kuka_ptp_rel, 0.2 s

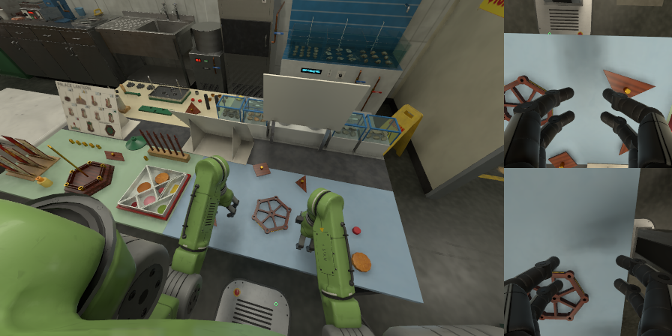R joints -15 -40 64 88 123 144 -43, 361 -125 960, 0 0 -100, -100 0 0, 75, tips 19 -46 147, 18 46 146, -18 45 146, -18 -45 146. L joints 0 -39 66 91 106 163 16, 369 198 1000, 0 0 -100, 0 100 0, 38, tips 18 27 147, 18 -27 147, -18 -27 146, -18 26 146. Torso joints 818. Base. Camera 104 17 1657, 59 15 -79, 24 -97 0

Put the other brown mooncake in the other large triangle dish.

R: PTP_REL {A1 0.03, A2 0.05, A3 -0.01, A4 -0.05, A5 0.01, A6 0.00, A7 -0.02}
R: GRIP(75.2)
L: PTP_REL {A1 -0.02, A2 0.05, A3 -0.01, A4 -0.06, A5 -0.01, A6 0.00, A7 0.01}
L: GRIP(37.4)
SET_base({forward -3.1, left -54.3, turn_left 0.00})
